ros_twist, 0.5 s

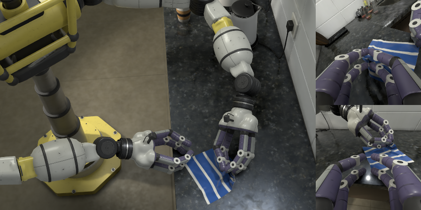R 813 256 904, 44 80 -40, 88 -48 0, 17, tips 30 -21 235, 29 21 234, -29 21 235, -29 -21 235. L 980 350 907, 52 -71 -48, -85 -33 -42, 0, tips 29 10 235, 29 -9 236, -29 -11 236, -29 14 236. Camera 1476 -252 2420, -50 30 -81, 60 80 -7

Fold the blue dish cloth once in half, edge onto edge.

right_twist: {linear: {x: 0.000, y: 0.000, z: 0.000}, angular: {x: 0.00, y: 0.00, z: 0.00}}
right_gripper: {position: 0.017}
right_thumb: {thumb_x: 0.000, thumb_y: 0.000, thumb_z: 0.000}
right_index: {index_x: 0.000, index_y: 0.000, index_z: 0.000}
right_middle: {middle_x: 0.000, middle_y: 0.000, middle_z: 0.000}
right_ring: {ring_x: 0.000, ring_y: 0.000, ring_z: 0.000}
left_twist: {linear: {x: 0.009, y: 0.007, z: -0.008}, angular: {x: -0.44, y: 0.41, z: 0.29}}
left_gripper: {position: 0.000}
left_thumb: {thumb_x: 0.000, thumb_y: 0.000, thumb_z: 0.000}
left_index: {index_x: 0.000, index_y: 0.000, index_z: 0.000}
left_middle: {middle_x: 0.000, middle_y: 0.000, middle_z: 0.000}
left_ring: {ring_x: 0.000, ring_y: 0.000, ring_z: 0.000}
